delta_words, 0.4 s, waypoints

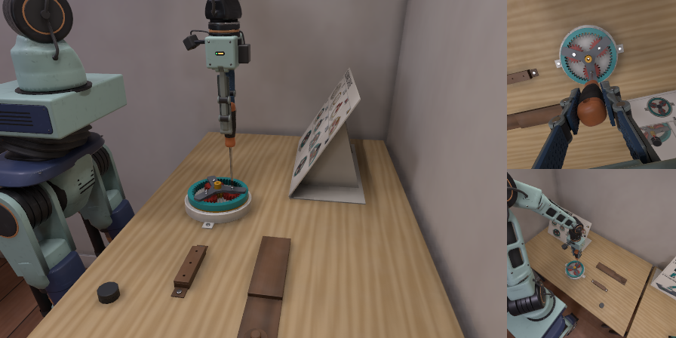R -59 246 791, 0 100 0, 14 0 99, 31. Base. Camera 466, 0 42 91, 100 1 0

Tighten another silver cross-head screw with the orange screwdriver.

R near 3 ccw 51 close 11 B500500500
